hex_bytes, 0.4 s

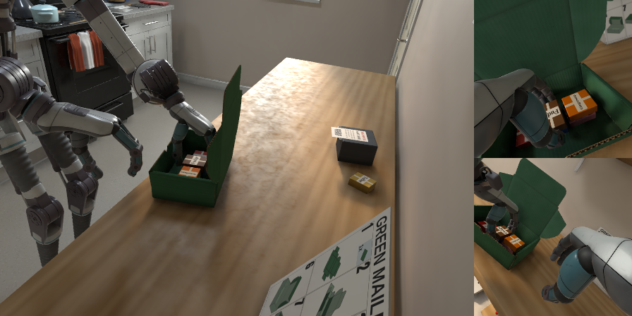R -234 412 603, 26 97 1, 96 -26 5, 59, tips 21 18 153, 30 98 155, 6 98 155. L -83 519 810, 0 97 -23, -98 4 17, 71, tips 21 -12 153, 30 -103 155, 6 -103 155. Base. Camera 1416, 4 52 85, 100 -7 0

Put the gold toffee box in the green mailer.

8008008008008008008068008008008008008008008008008377EE6818008008005487FF8428008017B68007FF7BF800800800800
